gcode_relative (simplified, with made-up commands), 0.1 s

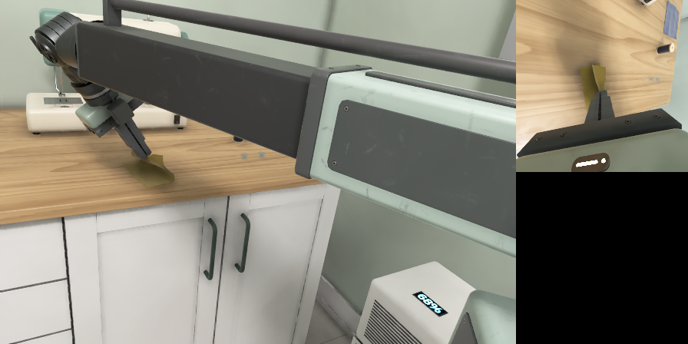R 484 757 839, 48 -24 -84, 75 -38 54, 2. Camera -174 344 1143, 89 22 -39, 29 -95 12

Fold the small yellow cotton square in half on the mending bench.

G91 G1 X0.0 Y0.0 Z0.0 A0.0 B0.0 C0.0 S0.0
